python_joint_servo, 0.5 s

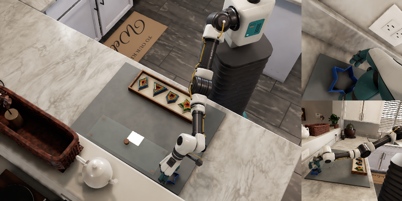R joints 45 31 39 -6 -62 50, 542 -627 49, 0 -1 -100, 41 -91 1, 76, tips 15 1 125, 23 92 125, 6 92 125, -10 40 66, -21 39 59. Torso joints 454. Base. Camera 1041 -912 1642, -50 18 -85, 33 94 1
arm.servo_j([0.786, 0.540, 0.683, -0.111, -1.082, 0.867])
arm.gripper.move(0.076)
arm.move_thumb(0.015, 0.001, 0.125)
arm.move_index(0.023, 0.092, 0.125)
arm.move_middle(0.006, 0.092, 0.125)
arm.move_ring(-0.010, 0.040, 0.066)
arm.move_little(-0.021, 0.039, 0.059)
torso.move(0.454)
base.move(0.000, 0.000, 0.000)

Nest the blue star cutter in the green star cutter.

arm.servo_j([0.791, 0.534, 0.639, -0.122, -1.042, 0.878])
arm.gripper.move(0.062)
arm.move_thumb(0.015, 0.008, 0.125)
arm.move_index(0.023, 0.088, 0.125)
arm.move_middle(0.006, 0.088, 0.125)
arm.move_ring(-0.010, 0.040, 0.065)
base.move(0.000, 0.000, 0.001)
